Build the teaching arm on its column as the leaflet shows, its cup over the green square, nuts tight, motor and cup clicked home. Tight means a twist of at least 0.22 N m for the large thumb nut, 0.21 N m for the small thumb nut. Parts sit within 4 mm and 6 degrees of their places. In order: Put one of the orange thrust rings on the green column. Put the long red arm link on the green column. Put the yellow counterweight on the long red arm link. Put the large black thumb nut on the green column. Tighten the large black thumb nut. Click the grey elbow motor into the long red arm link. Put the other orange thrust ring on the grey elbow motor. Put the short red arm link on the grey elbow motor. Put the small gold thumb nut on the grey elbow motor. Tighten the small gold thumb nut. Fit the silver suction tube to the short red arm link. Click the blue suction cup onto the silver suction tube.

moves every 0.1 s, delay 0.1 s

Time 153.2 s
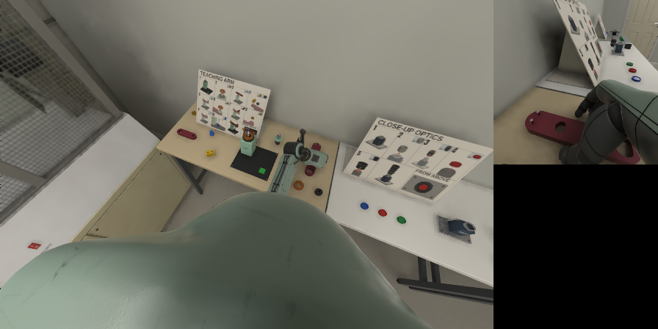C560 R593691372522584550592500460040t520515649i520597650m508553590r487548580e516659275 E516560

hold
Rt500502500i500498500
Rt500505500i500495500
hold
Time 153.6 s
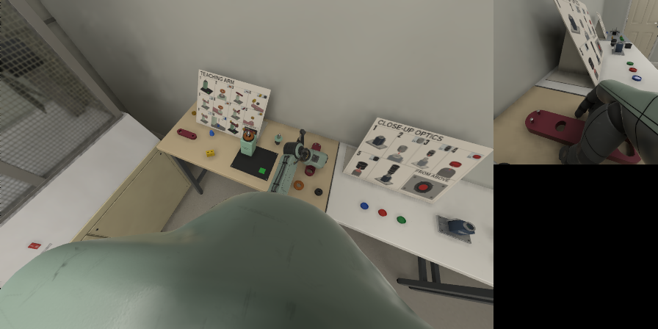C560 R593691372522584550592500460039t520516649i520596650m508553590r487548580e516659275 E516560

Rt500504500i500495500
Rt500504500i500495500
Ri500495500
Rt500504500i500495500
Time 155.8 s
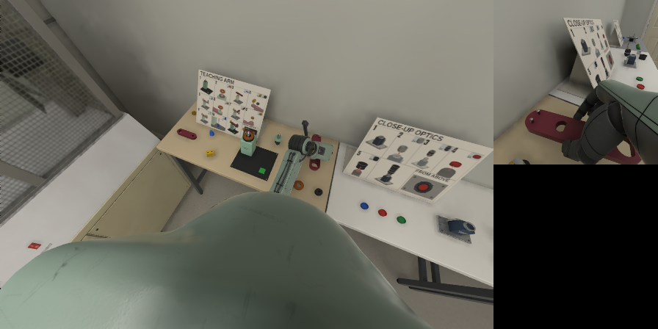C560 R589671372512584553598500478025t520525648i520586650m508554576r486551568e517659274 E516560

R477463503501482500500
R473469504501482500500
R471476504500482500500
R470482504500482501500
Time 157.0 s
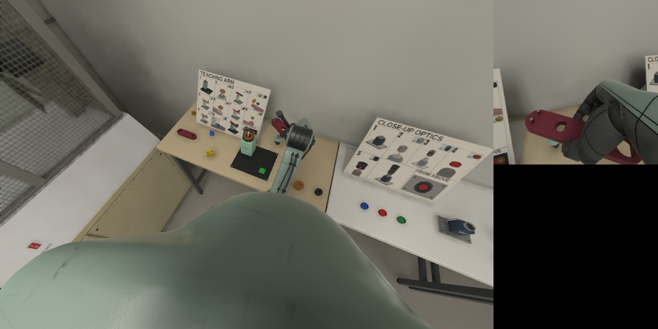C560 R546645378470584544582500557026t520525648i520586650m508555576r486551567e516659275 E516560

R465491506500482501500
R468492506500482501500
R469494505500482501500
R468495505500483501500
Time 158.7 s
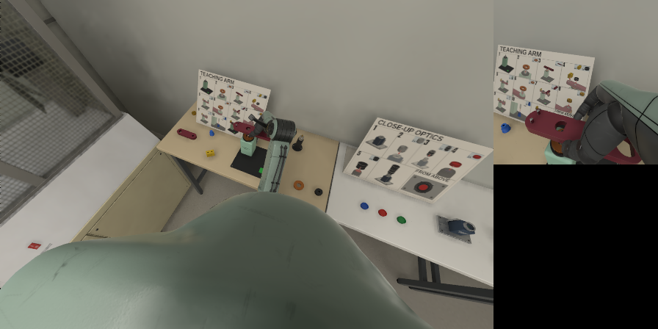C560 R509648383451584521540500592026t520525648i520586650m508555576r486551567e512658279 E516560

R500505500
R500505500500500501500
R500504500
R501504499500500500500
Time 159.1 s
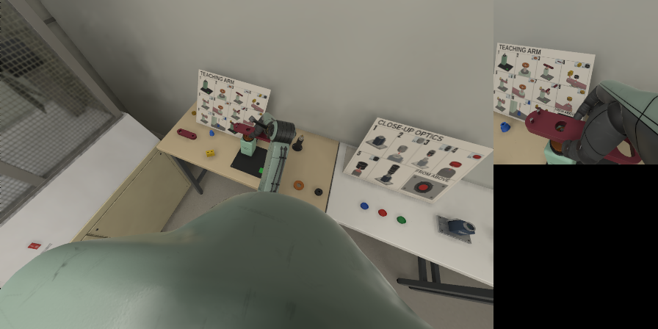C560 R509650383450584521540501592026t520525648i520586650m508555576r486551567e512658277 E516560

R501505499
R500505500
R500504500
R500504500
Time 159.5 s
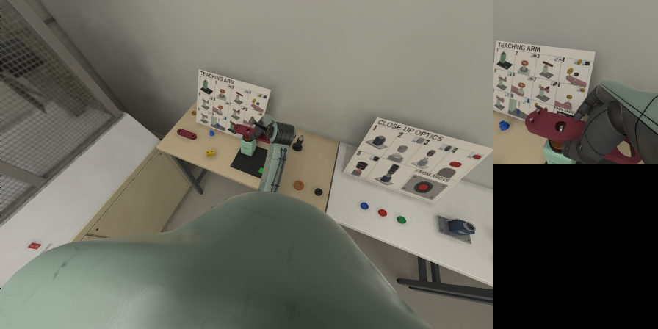C560 R509652383450584521540501592026t520525648i520586650m508555576r486551567e512659276 E516560

R500505500
R500505500
R500505500
R499506500
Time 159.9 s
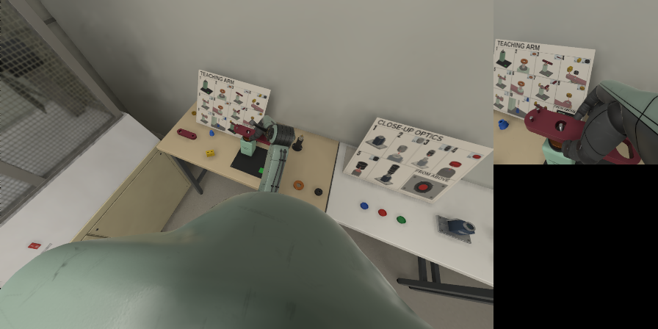C560 R509654383450584521540500592026t520525648i520586650m508555576r486551567e511659275 E516560

R500500501
R500496501
hold
hold
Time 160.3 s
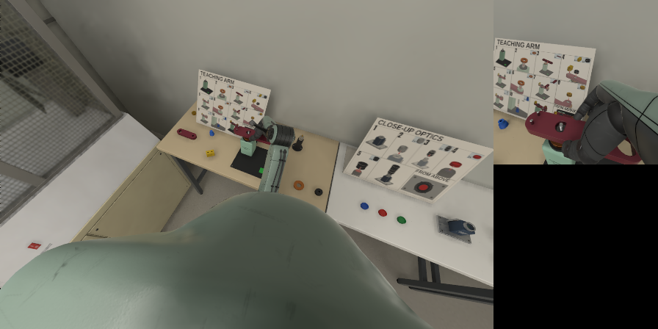C560 R509654383450584521540501592026t519525649i520585650m508555576r486551567e511659275 E516560

R500499500
hold
hold
R500501500
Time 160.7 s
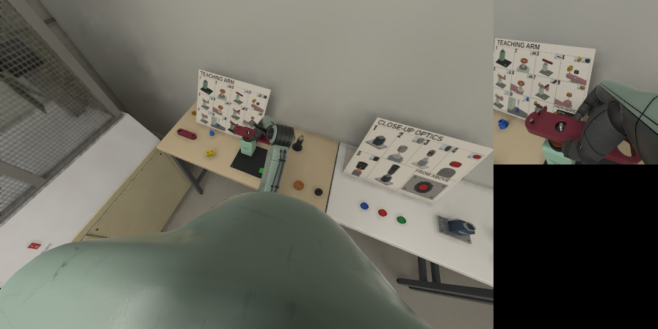C560 R509654383450584521540500592026t519525649i520585650m508555576r486551567e511659275 E516560

R500502500
R500503500
R500504500
R500504500
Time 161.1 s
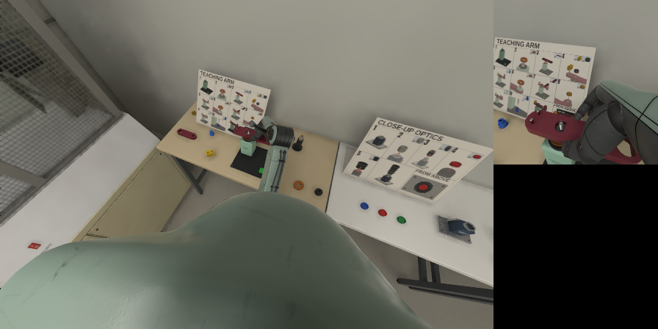C560 R509655383450584521540501592026t519525649i520585650m508555576r486551567e511659274 E516560

R500504500
hold
R499501500
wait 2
Rt502520496i503481496
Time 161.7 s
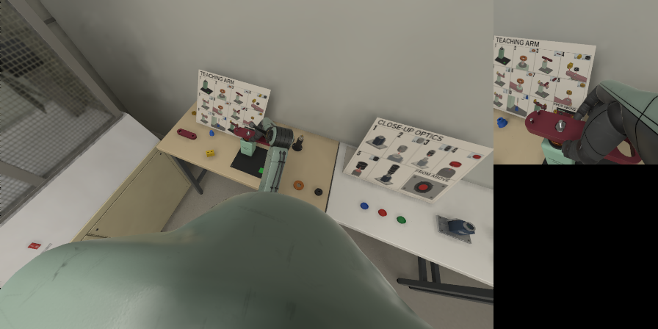C560 R509656383450584521540500592027t519524649i519587650m508555576r486551567e511660273 E516560

Rt500505499i500495499
R500501500t500499500i500501500
hold
Rt500499500
Ri500501500
Rt500497500i500503500
Rt500493500i500508500m500499505r500498505
Rm500498509r500499506
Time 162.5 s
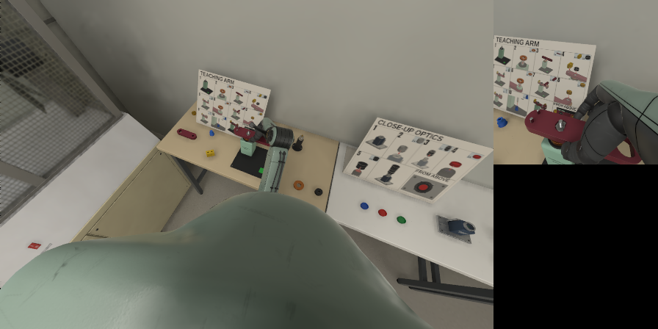C560 R509657383450584521540500592030t519522649i519589650m508555576r486551567e511660273 E516560

Rt500497500i500503500m500498509r501499506
Rm500500507r501499507
Rm500500505r500499506
R501497500r500499505
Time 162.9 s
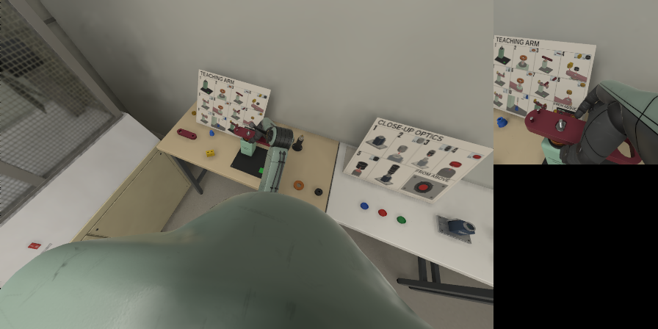C560 R509657383450584521540500592037t519517649i519595650m508552586r487549574e511660273 E516560

R504487498m500500502
R507480497
R507479497
R506483498
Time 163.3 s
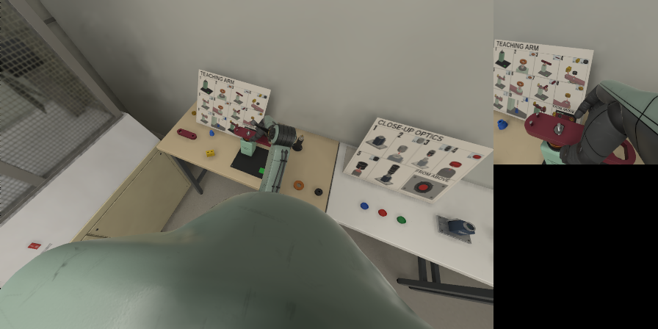C560 R511652382450584521540500592037t519517649i519594650m508553589r487548579e512659275 E516560

R503491499
hold
hold
R501500493501499504500t500502500i500498500
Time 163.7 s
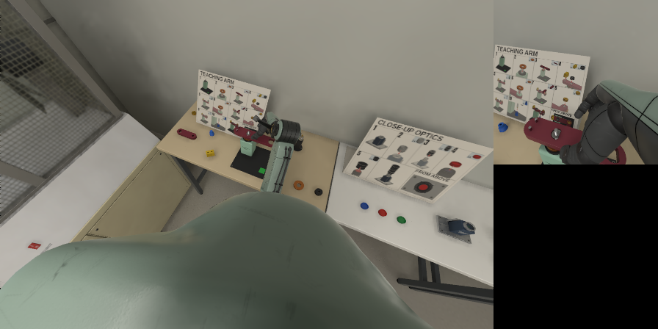C560 R512647382450584521540500592037t519517649i519594650m508553589r487548579e513658278 E516560

R503501486503499509500t500506500i500495500
R505502480505499513500t500505500
R505503476506498515500t500504500i500495500
R504504475506498516500t500504500i500495500
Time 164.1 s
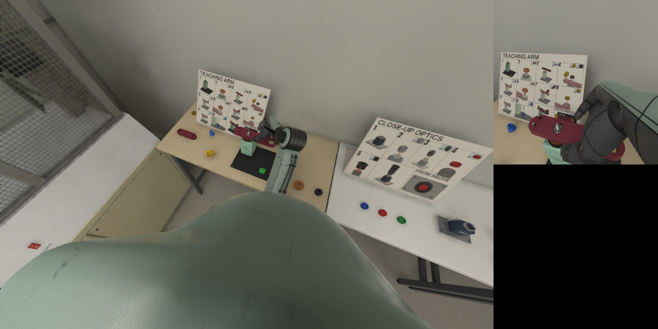C560 R513648376440577524539501592031t519521649i520591650m508553589r487548579e514660271 E516560

R504505474506498515500
R505507468505497511500t500504500i500497500
R505508462503497507500i500497500
R505510457501497504500t501509498i501490498m500500498r500500498
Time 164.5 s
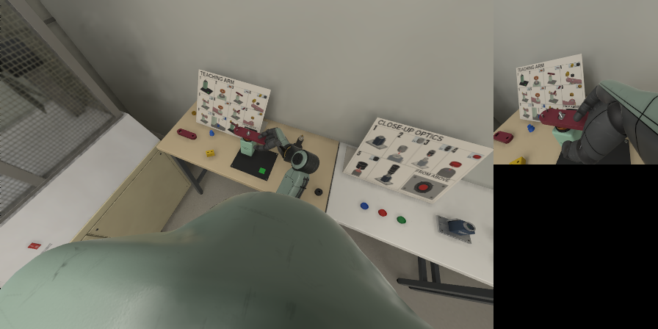C560 R514649364425560528535500594025t519525649i520586650m508553589r487548579e510663257 E516560

R504513456499496500500t500501500i500499500m500500501r500500501
R503512462498496494500i500502500m500500501r500500501
R502511470496496489500i499505501
R501510475494497486500
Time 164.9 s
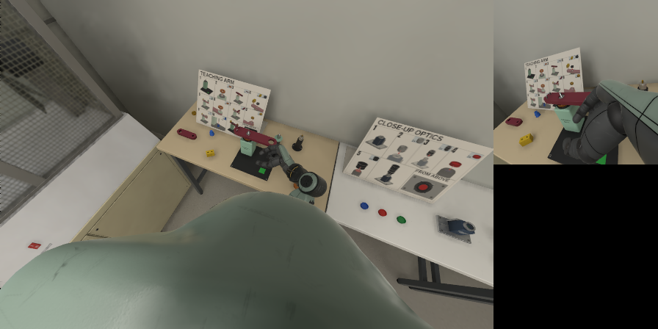C560 R516654346424560525531499595020t520529648i520583650m508552589r487548579e503664245 E516560

R500509478494497484500
R500509479495497484500
R500508481495497485500
R500507485495498487500
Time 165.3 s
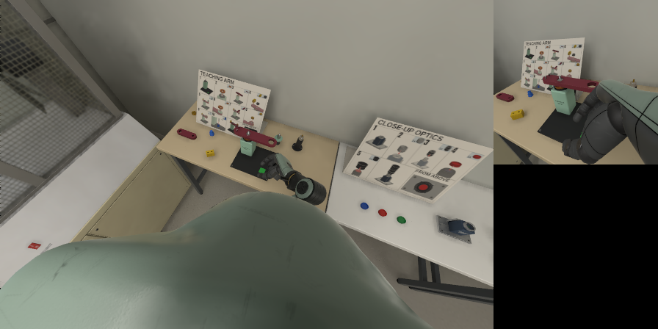C560 R517658335439577518528500596022t519527649i520585650m508553590r487548580e499664241 E516560

R500505490497499491500
R500503494498499495500
R500501498
hold
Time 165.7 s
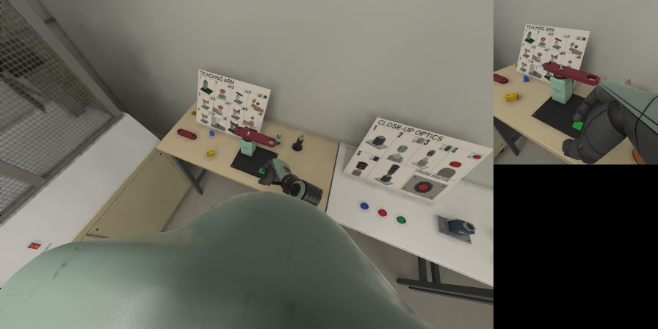C560 R518661330450586513526501597022t519527649i520585650m508553590r487548580e497663238 E516560

hold
hold
R500495500e499495499
R500488500e499488499
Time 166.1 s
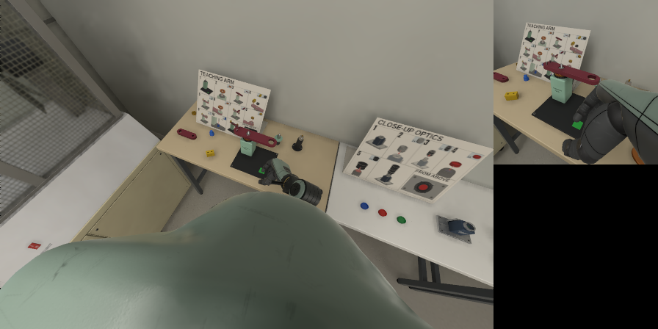C560 R518661330451586512526501597022t519527649i520585650m508553590r487548580e497663239 E516560

R500481500e500482500
R500475500e502480502
R500474500e502479502
R500476500e501479501
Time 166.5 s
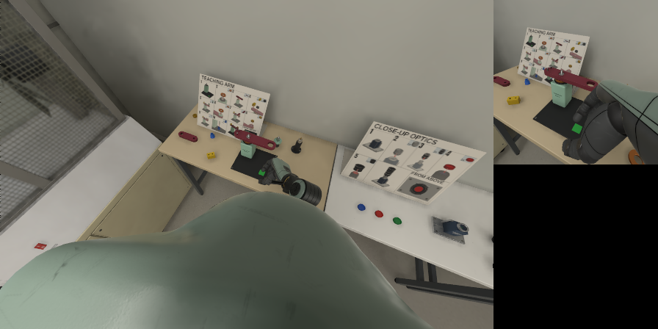C560 R518660330451586513526501597022t519527649i520585650m508553590r487548580e497663239 E516560

R500479500e500479500
R500480500e499479499
R500481500e498479498
R500486500e496479496
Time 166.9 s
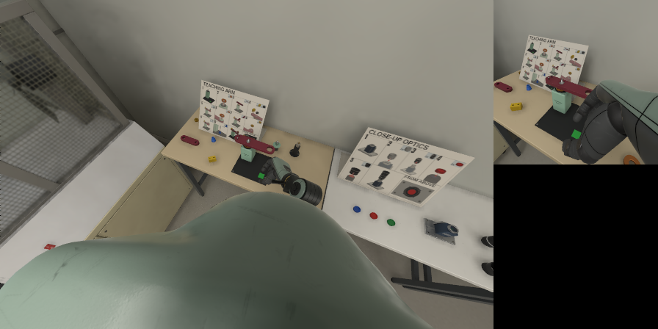C560 R518659330451586512526501597022t519527649i520585650m508553590r487548580e498663239 E516560

R500494500
hold
hold
hold
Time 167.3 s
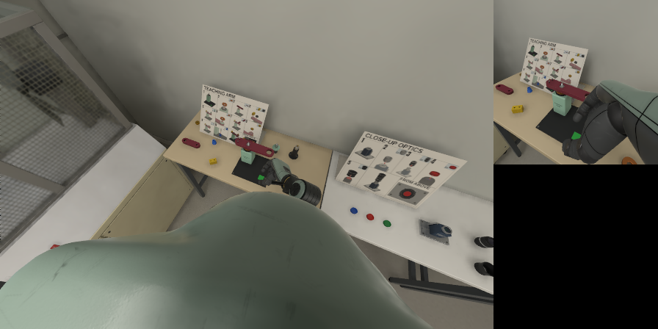C560 R518661330450586512526501597022t519527649i520585650m508553590r487548580e497663239 E516560

hold
hold
B500500502
B500500507
B500500512
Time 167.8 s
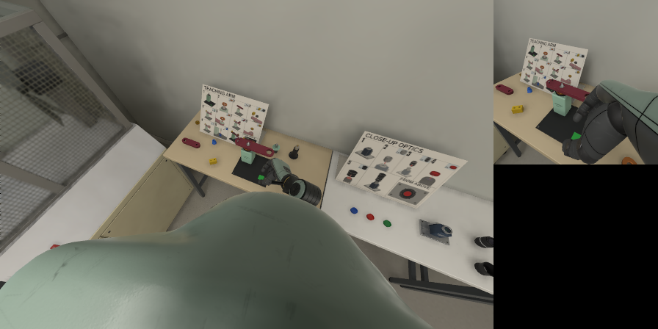C560 R518661330450586512526501597022t519527649i520585650m508553590r487548580e497663239 E516560

B500500517
B500500522
R499500500 B500500528
B500500532
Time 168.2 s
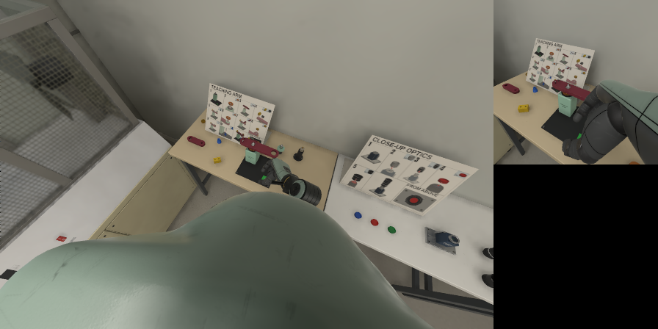C560 R518661330450586512526501597022t519527649i520585650m508553590r487548580e497663239 E516560

B500500536
B500500541
B500500545
B500500548
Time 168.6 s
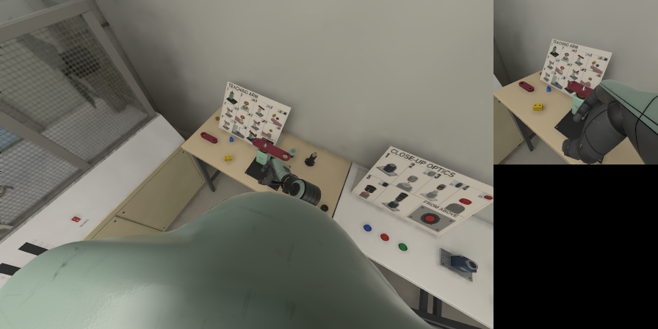C560 R517661330450586512526501597022t519527649i520585650m508553590r487548580e497663238 E516560

R499499500 B500500552
B500500556
B500500558
B500500561
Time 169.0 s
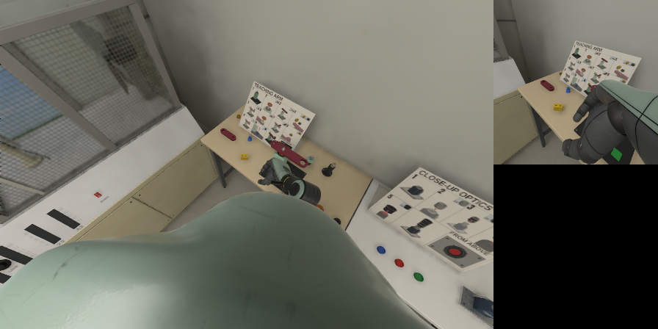C560 R517661330450586512526501597022t519527649i520585650m508553590r487548580e497663238 E516560

B500500563
B500500565
B500500567
B500500568
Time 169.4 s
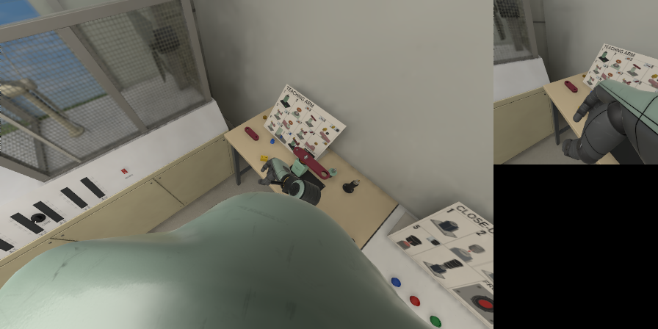C560 R517661330451586512526501597022t519527649i520585650m508553590r487548580e497663238 E516560

B500500569
R500500500 B500500569
B500500569
B500500569
